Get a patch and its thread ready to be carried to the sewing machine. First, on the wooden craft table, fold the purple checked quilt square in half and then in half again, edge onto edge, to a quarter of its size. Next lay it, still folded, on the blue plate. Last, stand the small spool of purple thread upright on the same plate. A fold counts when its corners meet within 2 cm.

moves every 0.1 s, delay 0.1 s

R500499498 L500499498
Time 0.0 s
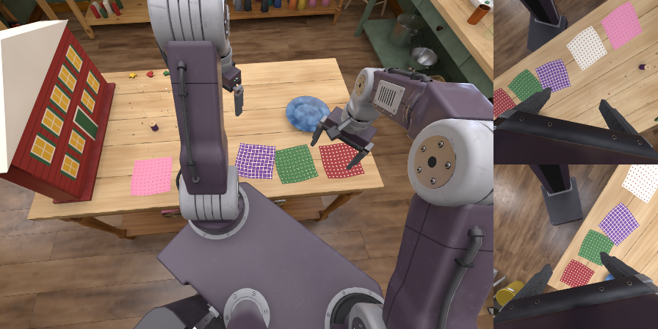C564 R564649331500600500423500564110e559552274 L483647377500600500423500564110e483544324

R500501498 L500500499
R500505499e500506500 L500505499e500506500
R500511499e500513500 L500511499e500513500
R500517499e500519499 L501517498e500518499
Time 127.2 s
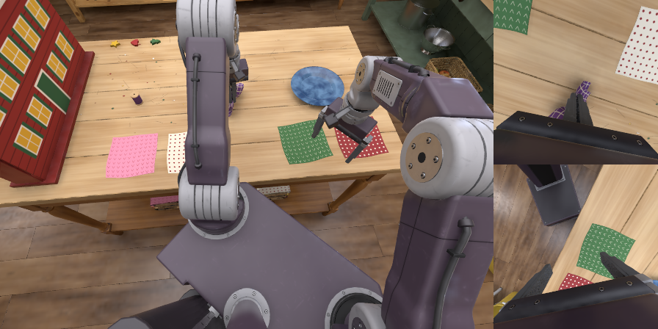C564 R564647336500600500429500571110e559555277 L488661394500600501402500481002e486557340

L499499499
hold
hold
R499500501502498501500
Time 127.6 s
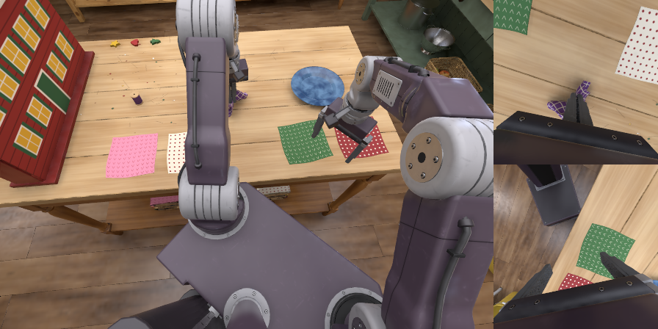C564 R564647335500600500429500571110e559555277 L488661394500600501402500481002e486558340

R491505513507490505500
R482511526511482508500
R478513533515478509500
R479512532516478508500
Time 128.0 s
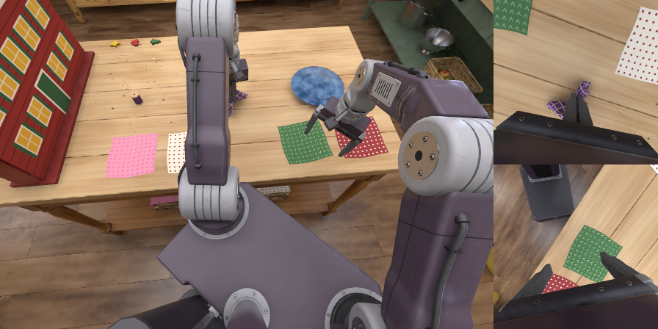C564 R557651345490599512416485553110e560557279 L488661394500600501402500481002e486558340

R487507519511486505500
R496502506
hold
hold
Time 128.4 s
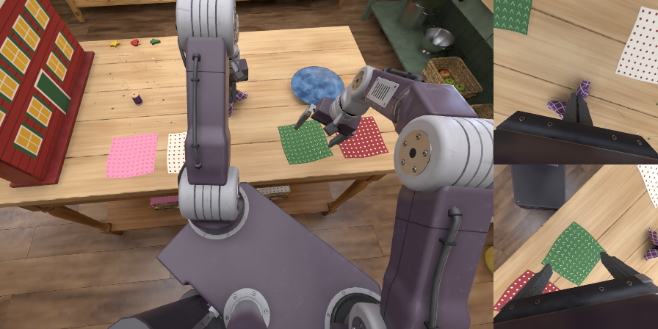C564 R554653350483597520411477540110e560558280 L488661394500600501402500481002e486557340

L500482499
L500465499
L500457498
L500460497500499499500
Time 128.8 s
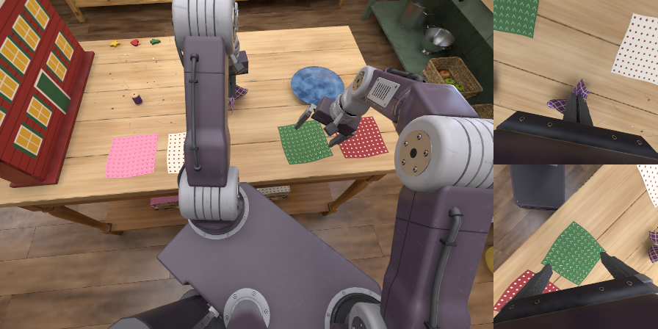C564 R554653350483597520412476540110e560558280 L488650394500600501402501481002e485553335

R500499499 L500474495500494495500
L500489493500488491500
L500496492499485489500
L500496491499485488500
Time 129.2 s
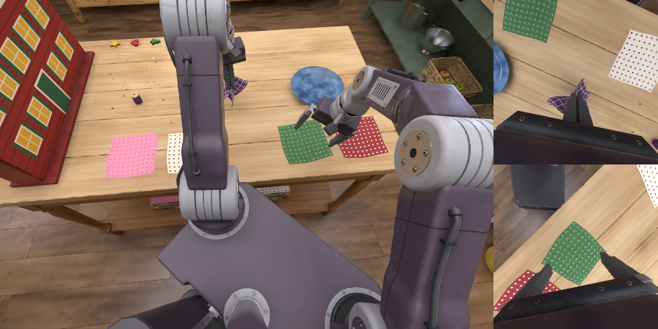C564 R554653351483597520412476540110e560558280 L488643392509600502405509470002e483550332

L500496491499485488500
L500495491498485489500
L500495491497486489500
L500496491497486488500
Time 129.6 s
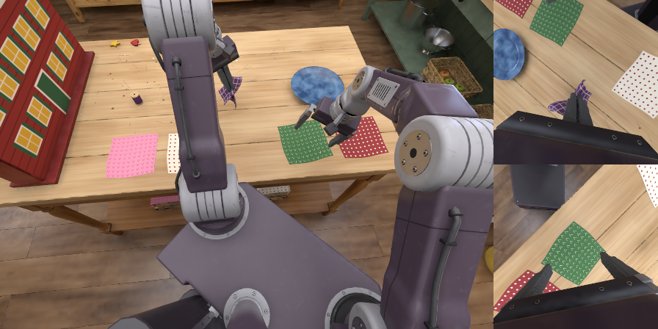C564 R554653351483597520412476540110e560558280 L488642389525597503417523450002e479548330

L500496491496486488500
L500495491496486488500
L500495491495486488500
L500495491494487488500
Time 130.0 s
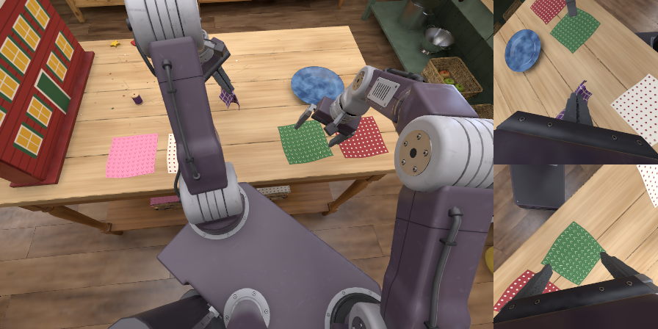C564 R554653351483597520412476540110e560558280 L488640385543590505437533430002e473547328

L500495491494487488500
L499495491494487488500
L499495490493488488500
L499495491492488488500
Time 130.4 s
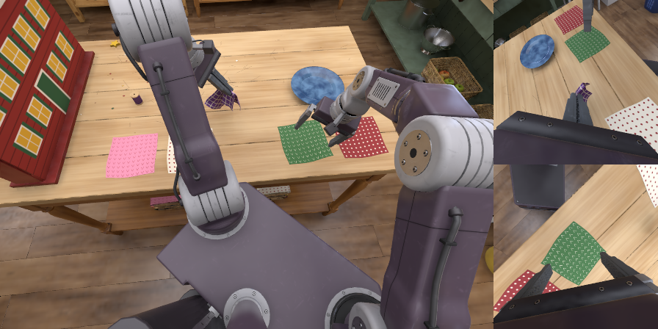C564 R554653351483597520412476540110e561558280 L487638382557582506458535417002e468548327

L500495491491488488500
L500495491491489488500
L499494491491489488500
L499494491491489487500
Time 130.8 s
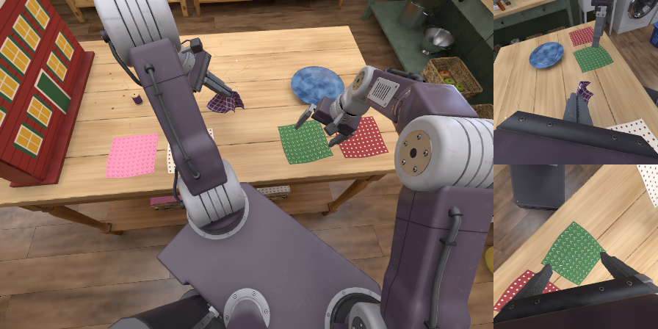C564 R554653351483597520412476540110e561558280 L487637379568573506476530408002e464550327

L499494491490490487500
L499494491489491488500
L500494491489491488500
L500494491489491488500
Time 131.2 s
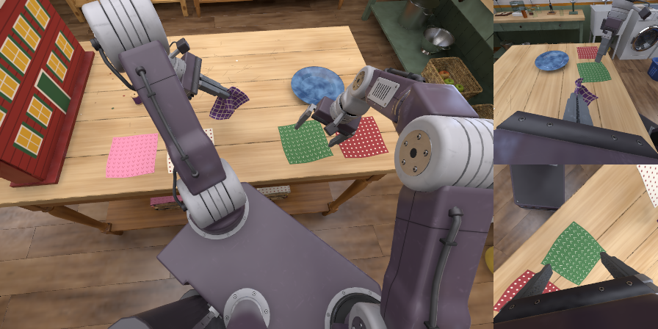C564 R554653351483597520412476540110e561558280 L487634375580559507497516401002e457553328

L499494491489492487500
L499495491489493488500
L499497494493496493500
L500498497
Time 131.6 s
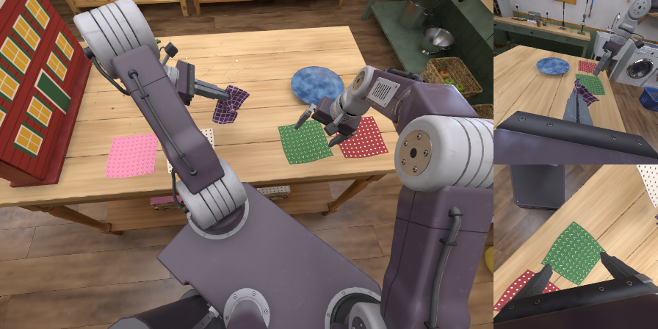C564 R555653351483597520412476540110e561558280 L486633372588547508508501400002e453556329

hold
L501499499500500500500
hold
hold
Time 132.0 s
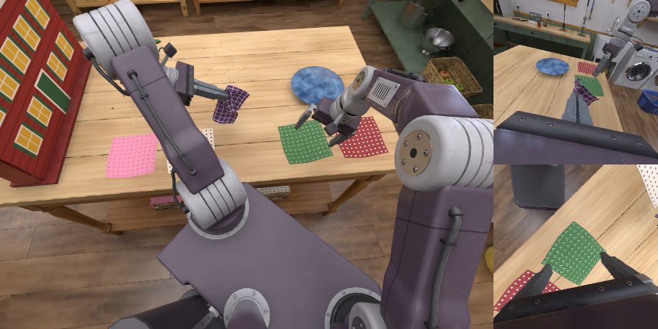C564 R554653351483597520412476540110e561558280 L486632372588547508508501400002e453556329

hold
hold
hold
hold
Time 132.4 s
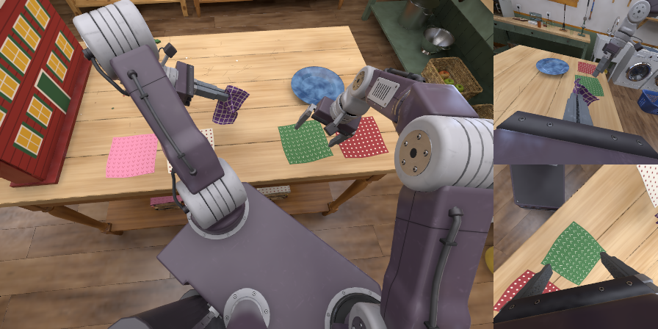C564 R555653351483597520412476540110e561558280 L486632372588547508508501400002e453556329

hold
hold
hold
hold
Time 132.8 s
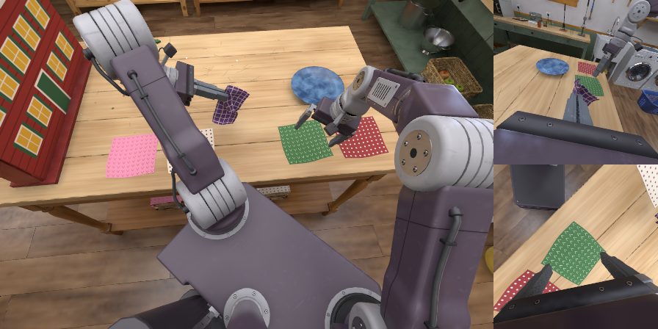C564 R555653351483597520412476540110e561558280 L486632372588547508508501400002e453556329

hold
hold
hold
hold
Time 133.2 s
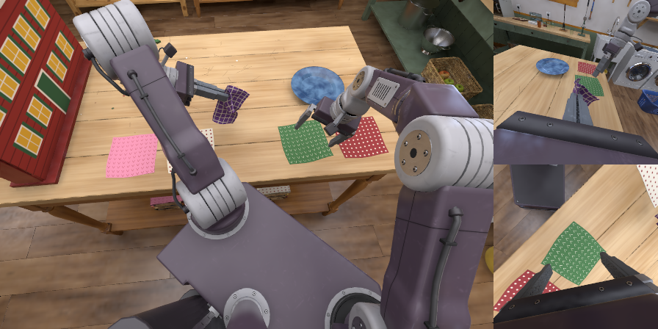C564 R554653351483597520412476540110e561558280 L486632372588547508508501400002e453556329

hold
hold
hold
hold
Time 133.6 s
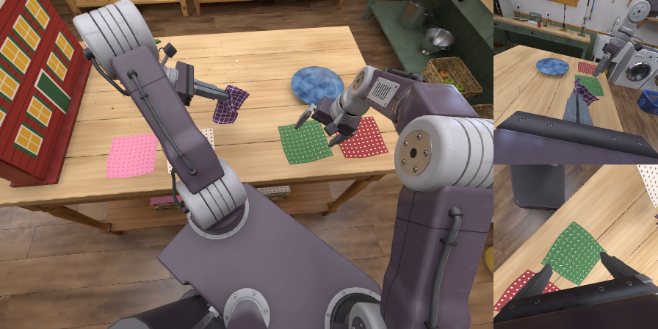C564 R554653351483597520412476540110e561558280 L486632372588547508508501400002e453556329

hold
hold
hold
hold
hold
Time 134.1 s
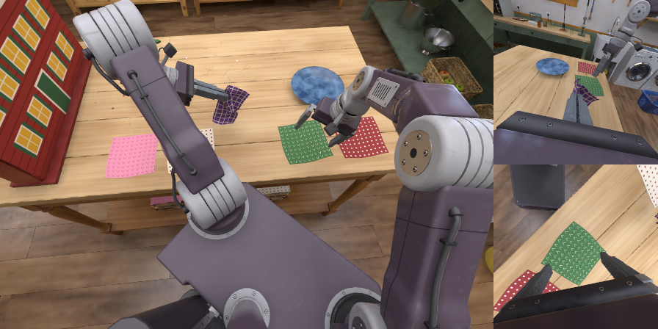C564 R554653351483597520412476540110e561558280 L486632372588547508508501400002e453556329

hold
hold
L500501498
L501512494
L501524491
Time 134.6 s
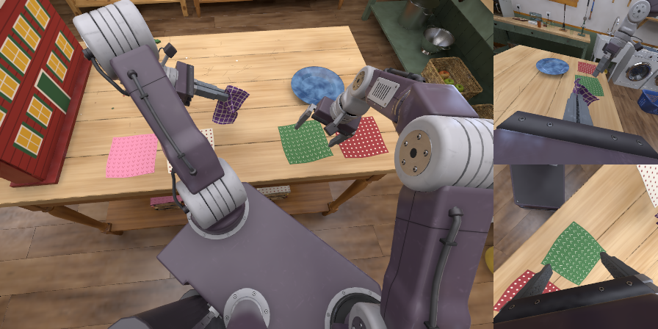C564 R554653351483597520412476540110e561558280 L486633372588547508508501400002e452557330

L501527498
L502524508500500501500
L504520516500500505500
L507515519500499508500
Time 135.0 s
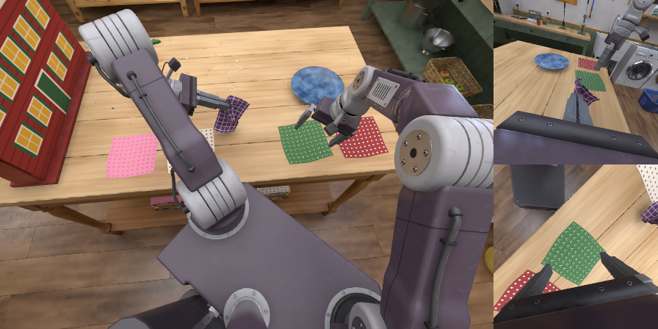C564 R555653351483597520412476540110e561558280 L487644373588547507508501400002e451564335

L513512519499499512500
L518510518499499516500
L521508517499499518500
L520506515499499517500
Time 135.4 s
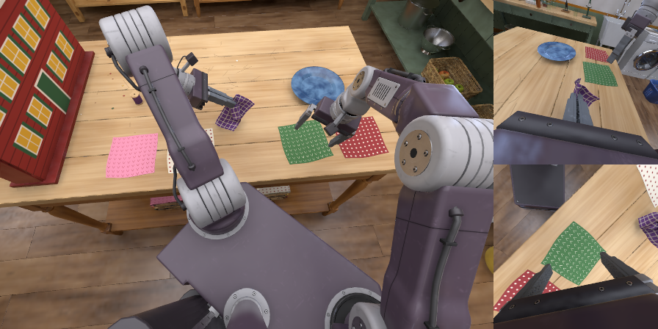C564 R555653350483597520412476540110e561558280 L492650380579560507508500400002e458562337

L512503509500500511500
L504500502
hold
L499499499500499500500
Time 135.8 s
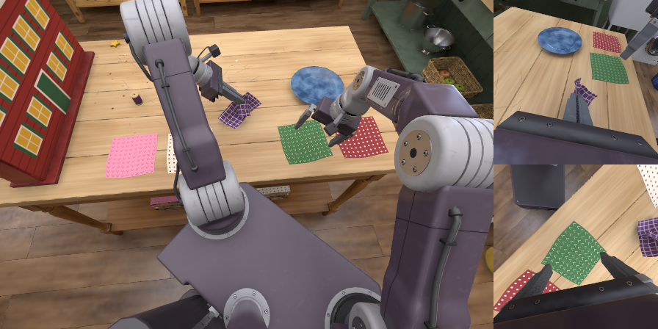C564 R554653351483597520412476540110e560558280 L497652385568573506508501400002e465558337

L500499499
hold
hold
hold
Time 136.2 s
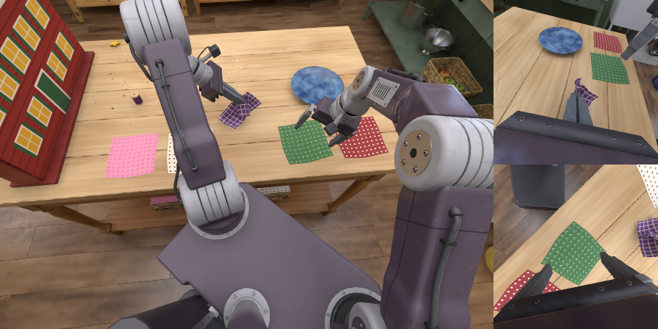C564 R554653351483597520412476540110e560558280 L497652385568573507509501400002e466557337

L509503504499500507500
L517508510498500515500
L521510513498500519500
L520510513499500520500
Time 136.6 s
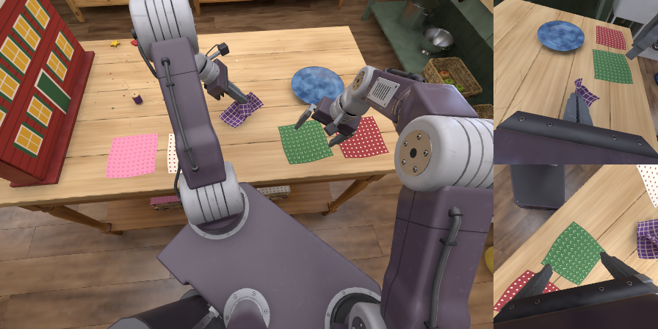C564 R555653351483597520412477540110e561558280 L502654388557582505508500400002e475556338

L518510512499500519500
L516510511499500519500
L515511511499499519500
L514511511500499518500
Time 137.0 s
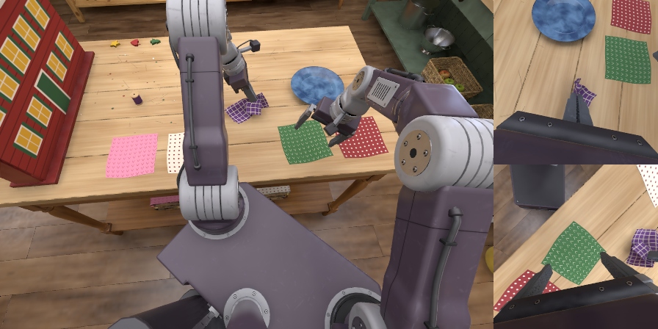C564 R554653351483597520412476540110e560558280 L508659393535594502508500400002e484557339

L512511510499500517500
L509511509498500516500
L505512509495500514500
L502513510491500510500
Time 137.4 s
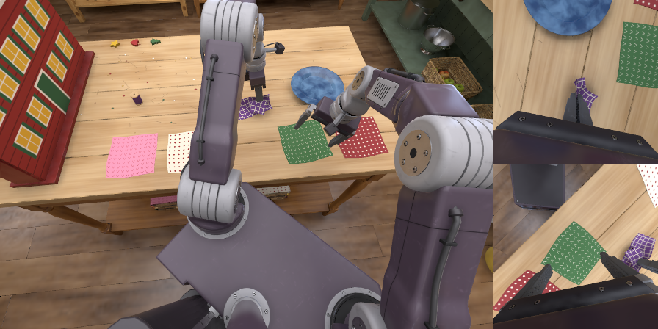C564 R554653351483597520412476540110e560558280 L513664397510599500508499400002e495563343

L500514510489500505500
L499513509490500501500
L499507504494500499500
hold
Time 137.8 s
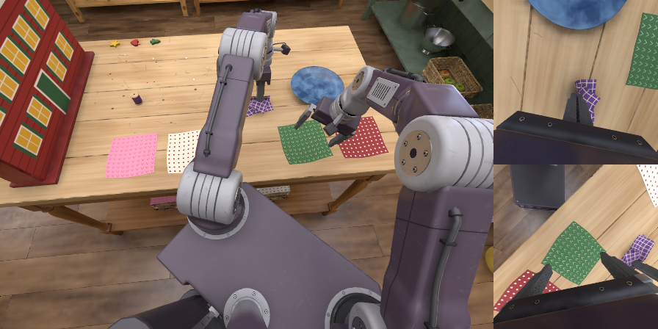C564 R554653350483597520412476540110e560558280 L514670402501599485508485402002e499585353

hold
hold
hold
hold
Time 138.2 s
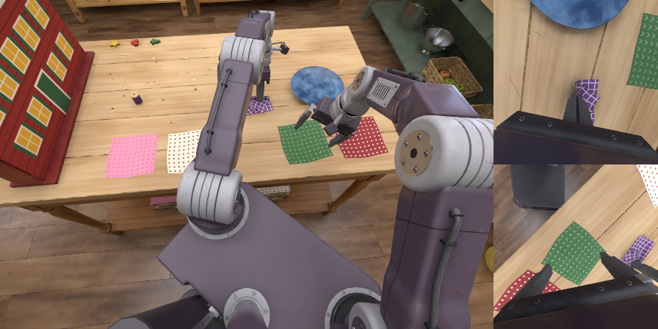C564 R554653350483597520412476540110e560558280 L514670402502599484508484402002e499585353

L500501500500500500510
L500501502502500500512
L500501504504500500500
L500500506507500501500
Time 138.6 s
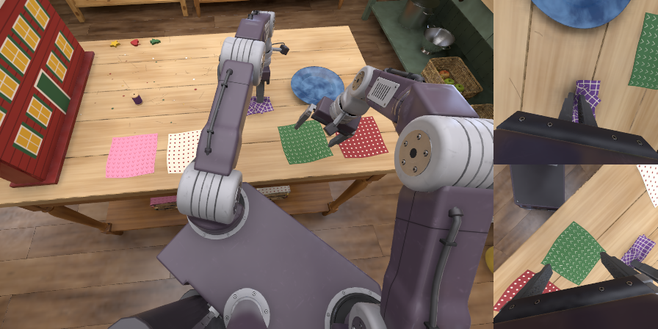C564 R554653350483597520412476540110e560558280 L514671403502599485508485401014e499586353

L499499509508500501500
L499496511509500501510
L499488509508500500500
L499480504506503500514
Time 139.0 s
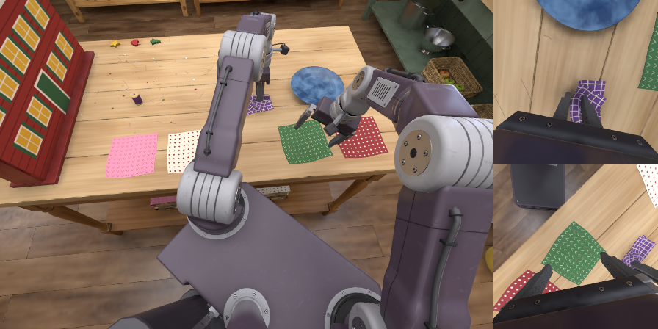C564 R554653350483597520412476540110e560558280 L513671408500600497508497400024e499579351

L496478496503517500500
L494481489501533501514
L493484485500541501500
L493486485500542500515
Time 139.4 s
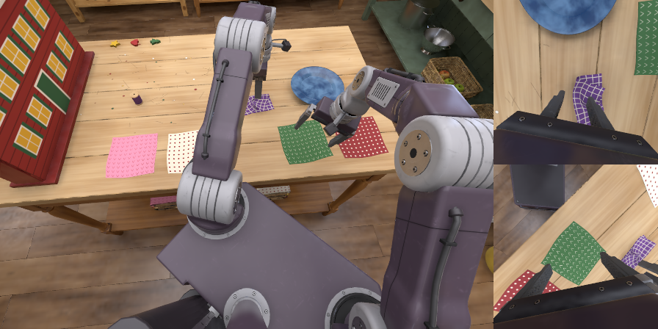C564 R554653350483597520412476540110e560558280 L511663406500600501476501403052e498569347

L493488485500542500500
L493490485500542501505
L493492485500542501500
L493494485499542501500
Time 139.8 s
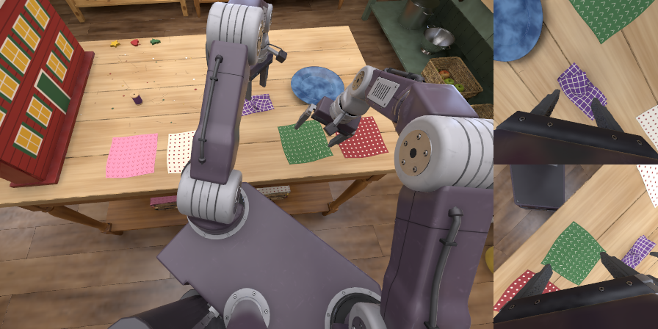C564 R554653350483597520412476540110e560558280 L508658400500600502423502436072e496562342

L493496485499542501500
L493497486500540501500
L495498491500525500500
hold
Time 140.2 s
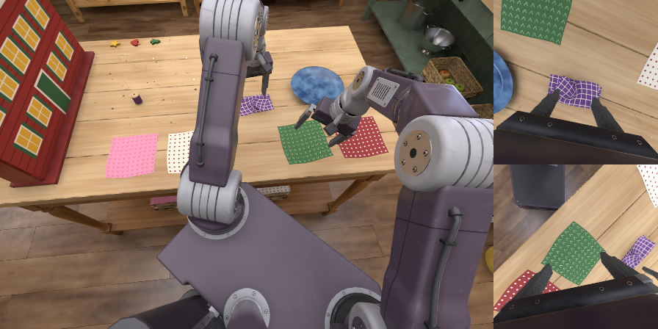C564 R554653350483597520412476540110e560558280 L505657395500600502401501489072e494557339

hold
L501499499500500501500
hold
L500499498500500500500
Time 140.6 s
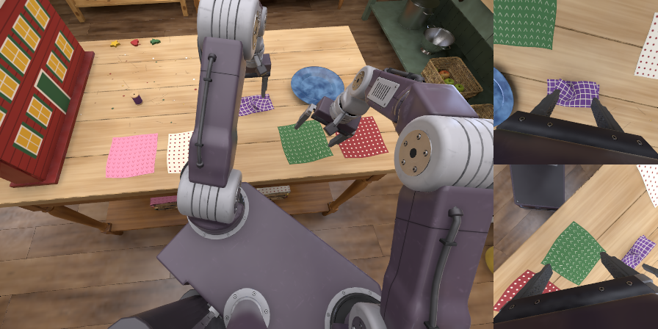C564 R554653350483597520412476540110e560558280 L505657395500600501400500492072e494558339

hold
hold
L502506498504496501500
L504513497508493501497
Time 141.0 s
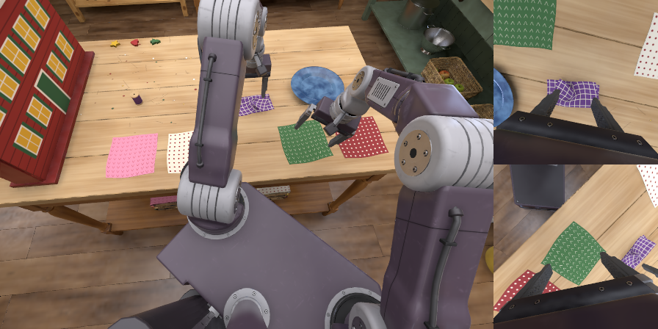C564 R554653350483597520412476540110e560558280 L505657395500600502400500491072e495557338

L505515497509492501500
L505515497509492501500
L503519498510495502500
L502521499509499502500
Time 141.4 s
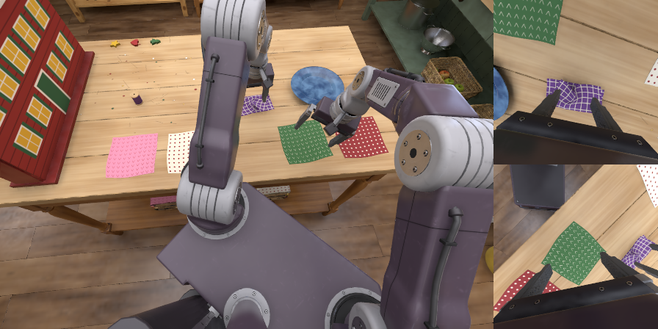C564 R554653351483597520412476540110e560558280 L507665394497599514402500480069e497556337

L501517499506500501500
L500511498
L500506498
L500504499
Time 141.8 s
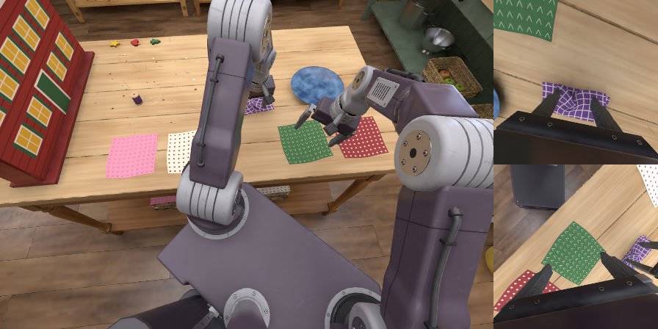C564 R554653351483597520412476540110e560558280 L507672394496598521402500479069e498558338

hold
hold
hold
hold
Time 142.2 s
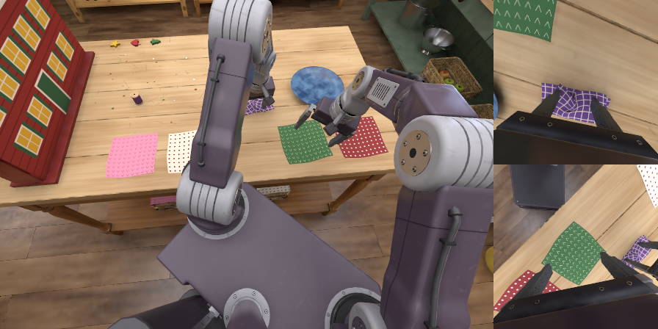C564 R554653351483597520412476540110e560558281 L507672394496598522402500479069e499558339

L501502499500500501510
L502502499
L504502499500501500519
L504502498
L504502498
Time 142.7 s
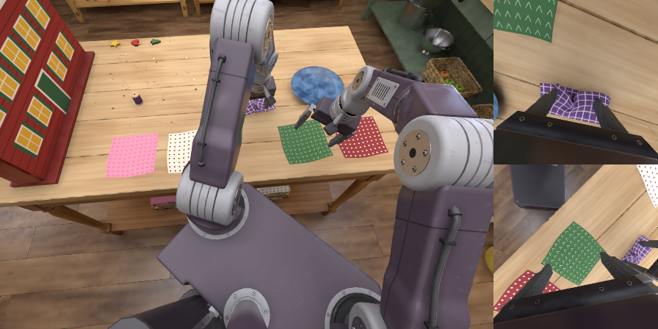C564 R554653351483597520412476540110e560558281 L508672394495598522402500480088e499558339

hold
hold
hold
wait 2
L501502499500500499500
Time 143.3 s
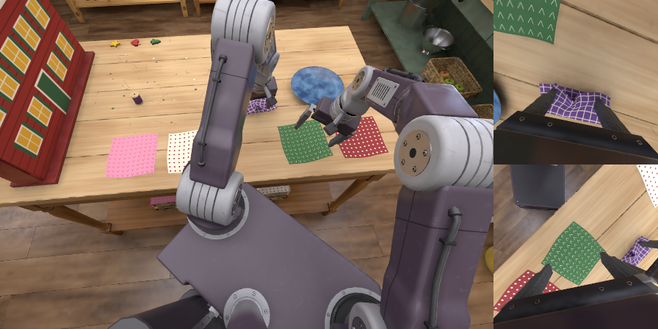C564 R554653351483597520412476540110e560558281 L509672394495597522402500480088e500558338

hold
hold
L503502499499500500511
L505502500500500500522
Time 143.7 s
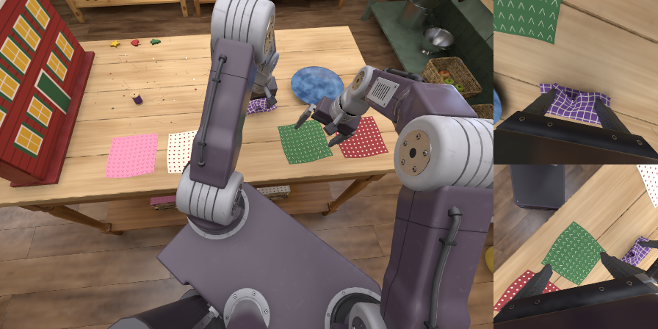C564 R554653351483597520412476540110e560558281 L510672394496598521402500480088e500558339

L507502500
L506502500
L504502500
L502502499
